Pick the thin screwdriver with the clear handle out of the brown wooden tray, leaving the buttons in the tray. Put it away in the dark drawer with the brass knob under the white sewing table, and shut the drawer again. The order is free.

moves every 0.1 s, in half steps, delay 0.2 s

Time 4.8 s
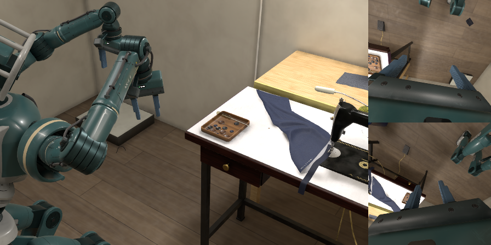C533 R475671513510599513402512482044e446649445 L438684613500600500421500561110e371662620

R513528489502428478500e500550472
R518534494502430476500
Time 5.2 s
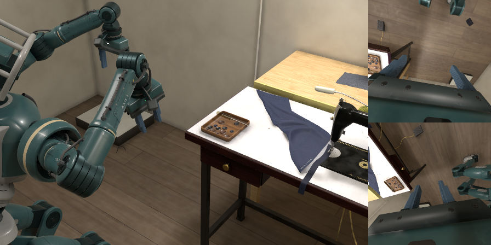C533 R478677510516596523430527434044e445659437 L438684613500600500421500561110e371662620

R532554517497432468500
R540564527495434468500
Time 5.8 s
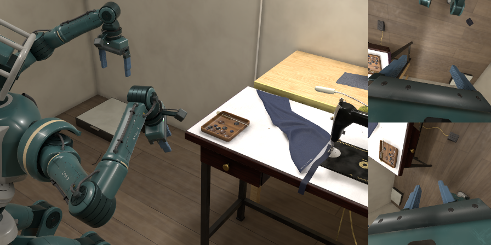C533 R492699518528588538515535407044e450680434 L438684613500600500421500561110e371662620

R566590567493460466500
R566590571493468470500
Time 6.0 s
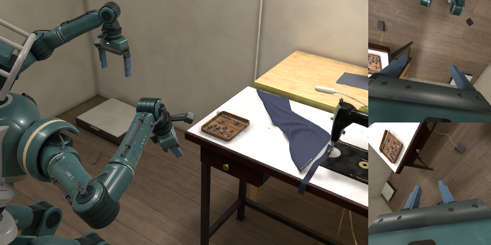C533 R497707523531586540531531410044e451680434 L438684613500600500421500561110e371662620

R566590573494472472500
R567588575494476474500
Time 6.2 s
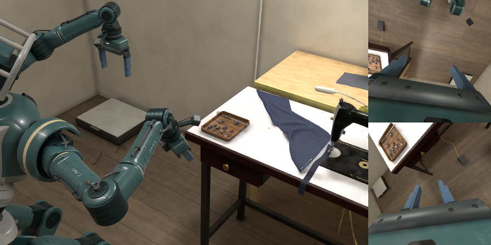C533 R504717531535583543548523415044e456681438 L438684613500600500421500561110e371662620

R567586575494482476500
R562582571494486480500
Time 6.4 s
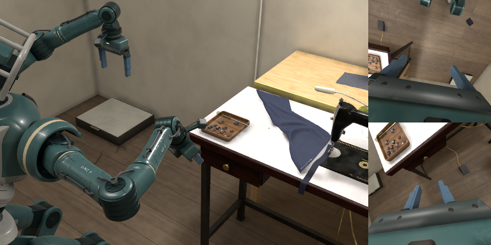C533 R513729542539580545561514422044e467685446 L438684613500600500421500561110e371662620

R556574563496490482500
R546558550497494486500
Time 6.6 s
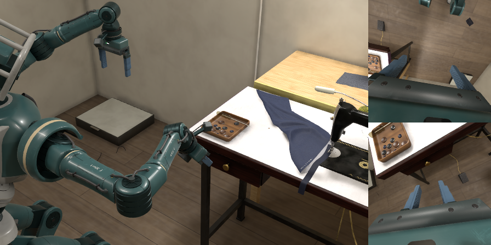C533 R518736548542579545565509425044e470687450 L438684613500600500421500561110e371662620

R535542537497496490500
R522526522
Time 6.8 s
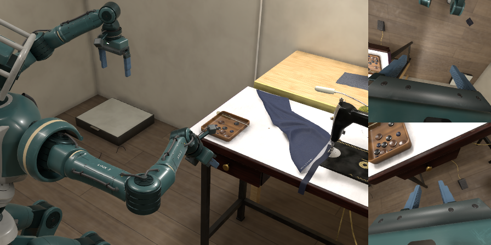C533 R524744555545577546569503427044e475692457 L438684613500600500421500561110e371662620

R511512507500500498500
R504504502
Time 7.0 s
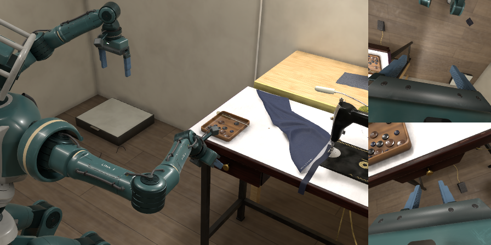C533 R527748558546576546570500429044e478696462 L438684613500600500421500561110e371662620

hold
hold
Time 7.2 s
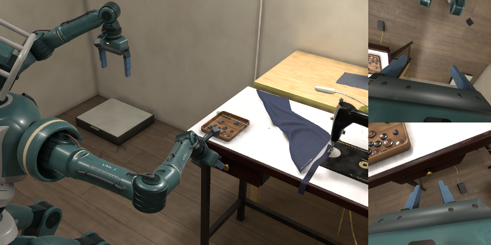C533 R528748559547576546570500429044e479697463 L438684613500600500421500561110e371662620

hold
R513512509500500500496
R526526520500500500495
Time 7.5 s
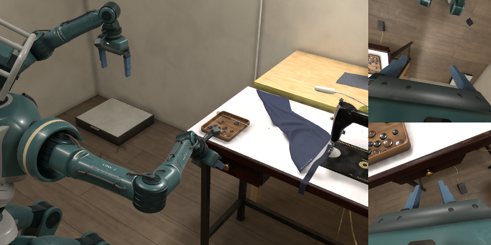C533 R528749559547576546570500429044e479697464 L438684613500600500421500561110e371662620

R530536527
R532538527
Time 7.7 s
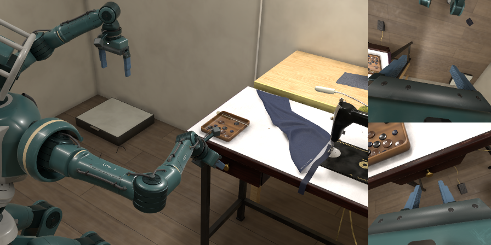C533 R529750560547575546570500429041e479698465 L438684613500600500421500561110e371662620

R528536526
R524532520
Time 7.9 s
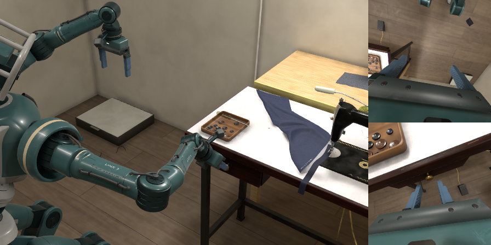C533 R533754563547576546570500429039e481701468 L438684613500600500421500561110e371662620

R517524515
R509516509
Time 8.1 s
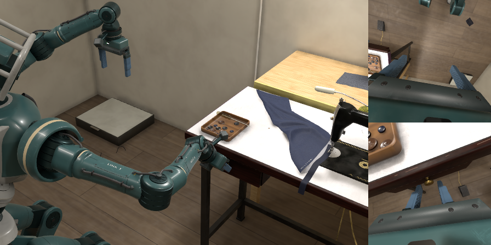C533 R536758566547576546570500429039e482703473 L438684613500600500421500561110e371662620

R503508506
hold
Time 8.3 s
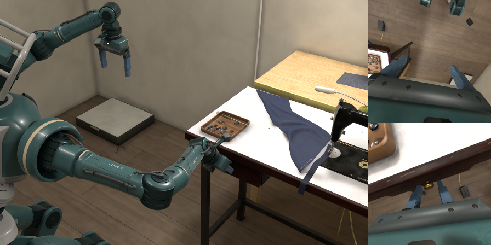C533 R538761568547576546570500429039e482706476 L438684613500600500421500561110e371662620

hold
R500500500500500500461
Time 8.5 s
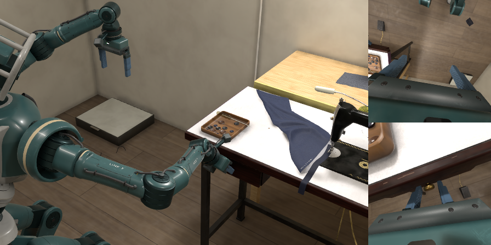C533 R539762568547576546570500429039e483706476 L438684613500600500421500561110e371662620

hold
hold
hold
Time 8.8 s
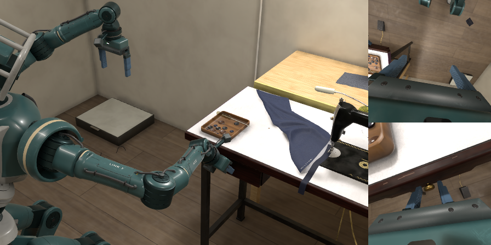C533 R539762568547576546570500429034e483706476 L438684613500600500421500561110e371662620

R502500498
hold
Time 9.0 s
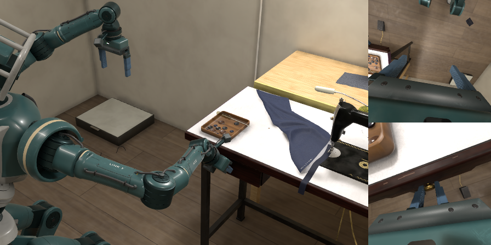C533 R539762568547576546570500429026e483706476 L438684613500600500421500561110e371662620

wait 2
R488498483
R475498464
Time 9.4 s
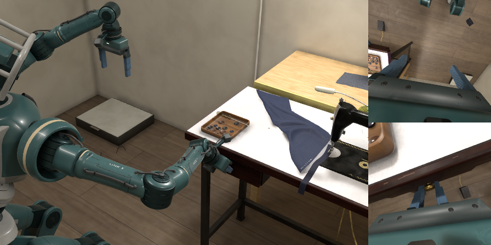C533 R539762568547576546570500429026e483706476 L438684613500600500421500561110e371662620

R459498443
R448500430
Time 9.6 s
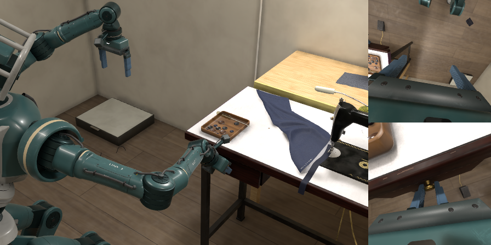C533 R536762565547575546570500429026e481704472 L438684613500600500421500561110e371662620

R441500421
R439500417
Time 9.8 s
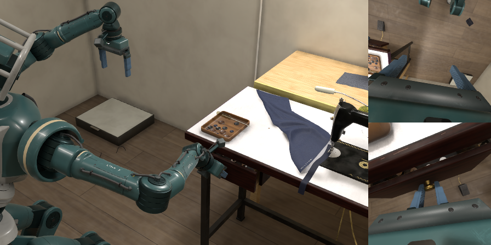C533 R530762557547575546570500428026e479700465 L438684613500600500421500561110e371662620

R439500417
R439500417
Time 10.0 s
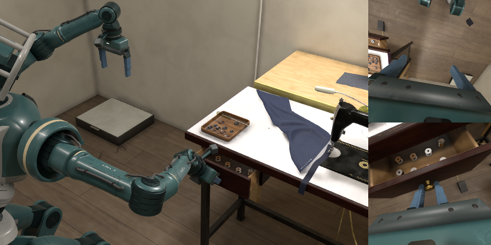C533 R525762551547575546570500428026e477697461 L438684613500600500421500561110e371662620

R439500419e453442446
R441500421
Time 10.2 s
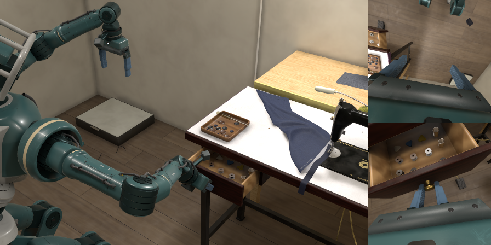C533 R517762540547575546570500428026e470687451 L438684613500600500421500561110e371662620

R452500434
R464500451
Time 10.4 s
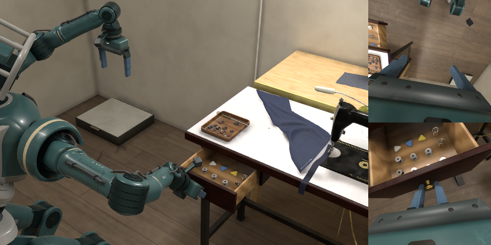C533 R512762533547575546570500428026e468684448 L438684613500600500421500561110e371661620

R477500468
R488500481500500500515
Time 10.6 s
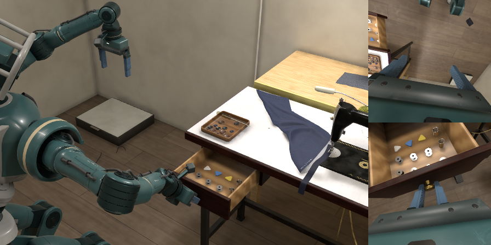C533 R506762526547575546570500429026e461678442 L438684613500600500421500561110e371661620

hold
hold
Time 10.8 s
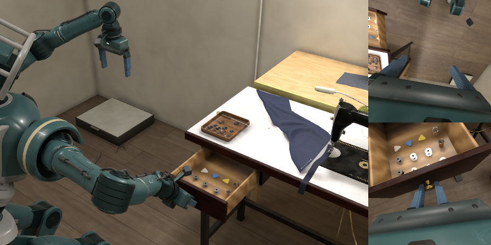C533 R505762524547575546570500429026e460677442 L438684613500600500421500561110e371661620

hold
hold
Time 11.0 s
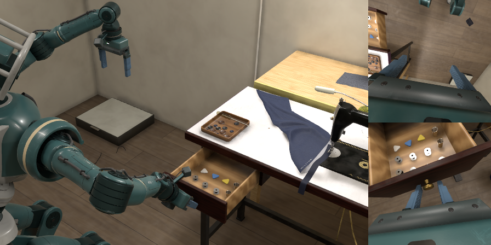C533 R505762524547575546570500428041e459676441 L438684613500600500421500561110e371661620

hold
R498480498500504504500
R496456496503510508500
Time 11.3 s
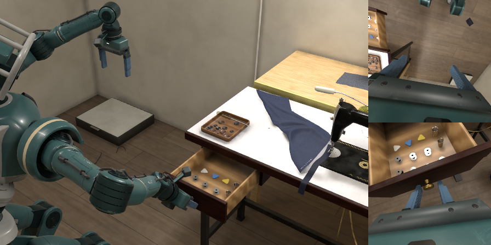C533 R505762524547575546570500429041e459676441 L438684613500600500421500561110e371661620

R497430494507518509505
R500412500509524513489e465454491
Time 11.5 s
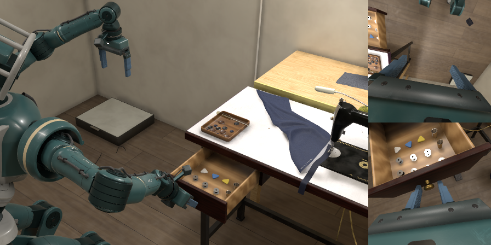C533 R504757523547576545567503426041e457673440 L438684613500600500421500561110e371661620

R506416518510526517500
R514430541510528519500
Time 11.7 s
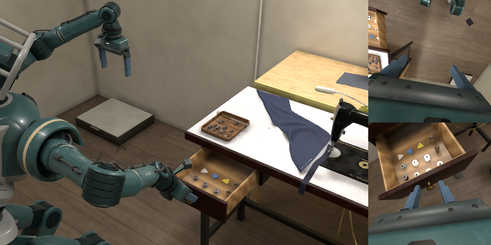C533 R504747523547577544560509420044e454668439 L438684613500600500421500561110e371662620

R523448560510528519500
R528460572510528517500
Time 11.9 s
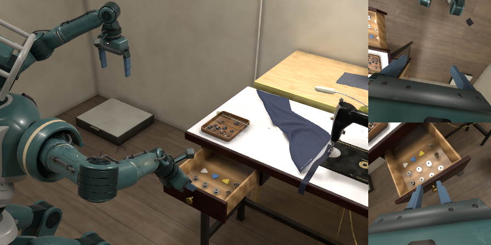C533 R505741526546578542553514416031e453666440 L438684613500600500421500561110e371662620

R533464575512530517500
R533464577512530517500
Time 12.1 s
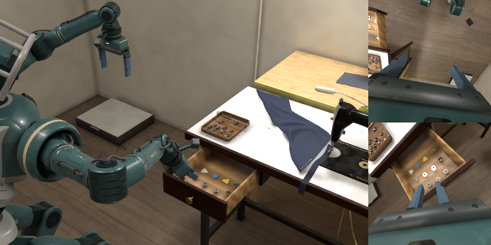C533 R508736533545580540542520412030e458669442 L438684613500600500421500561110e371662620

R533466579510528517500
R535468579510528517500
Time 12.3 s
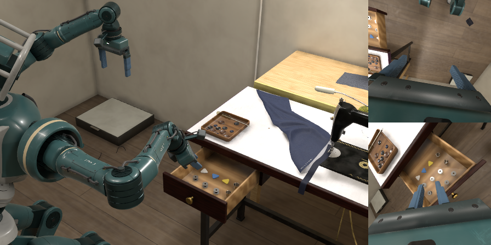C533 R511732541544581538530527408030e466678447 L438684613500600500421500561110e371662620

R533472579510530517500e553586606
R533474581510530517500
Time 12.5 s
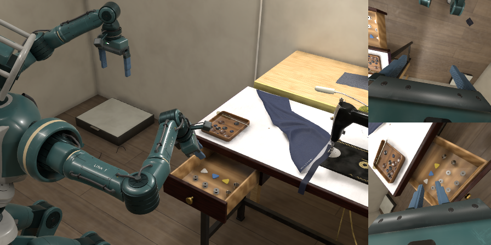C533 R515728550542583537518532407030e474690455 L438684613500600500421500561110e371662620

R531474584510528517500
R531480586512528517500
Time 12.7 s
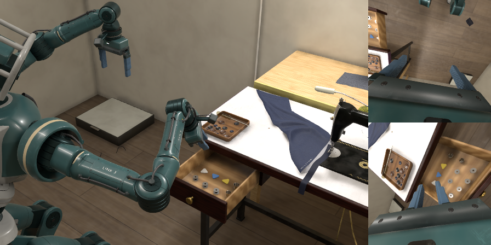C533 R519725559540585535505537407030e480700467 L438684613500600500421500561110e371662620

R532486588511530515500
R530492590509530515500
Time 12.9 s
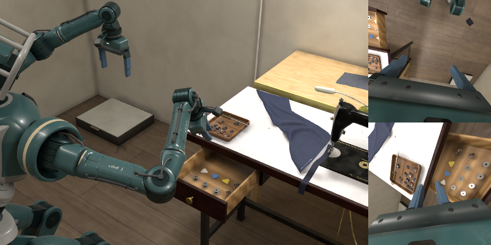C533 R523721571537586534489541409030e485706487 L438684613500600500421500561110e371661620

R530496592509528515500
R530498594512528517500
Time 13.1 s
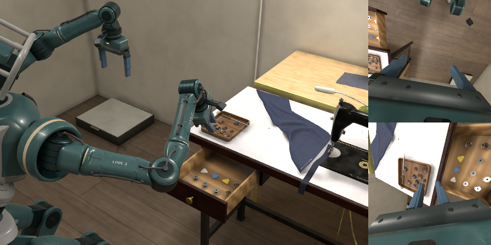C533 R527720581535588533475543413030e486707500 L438684613500600500421500561110e371661620

R530500594512530517500
R528504592509528515500
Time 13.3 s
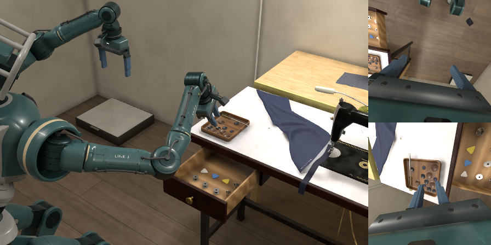C533 R529720589533589533466544416030e486706506 L438684613500600500421500561110e371661620

R522504572509522509500
R518502547506516505500
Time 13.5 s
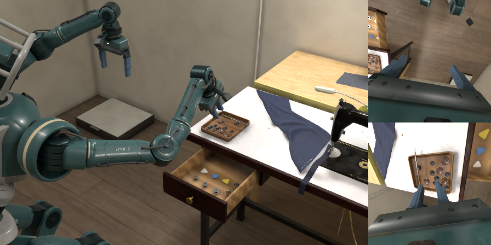C533 R533720602529590533451543424030e483702525 L438684613500600500421500561110e371661620

R512502525
R507502511502504500500
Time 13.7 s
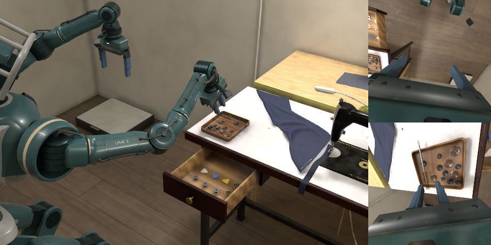C533 R534721607529590533447544427030e481700529 L438684613500600500421500561110e371661620

hold
hold
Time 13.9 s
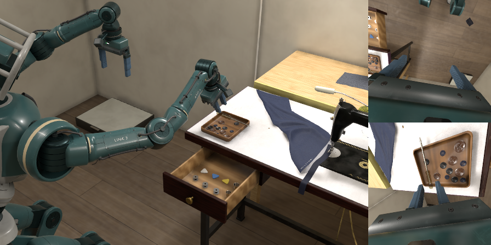C533 R535721609529590533445544429030e480698533 L438684613500600500421500561110e371661620

R500500500
hold
R502504502
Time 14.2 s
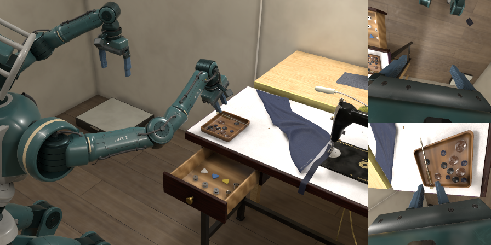C533 R535721609529590533444544430030e480698533 L438684613500600500421500561110e371661620

R506518505
R511532511500498500500
R515540513
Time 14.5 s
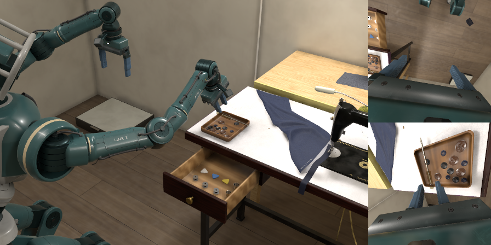C533 R535721609529590533444544430030e480698533 L438684613500600500421500561110e371661620

R515538513
R511534511
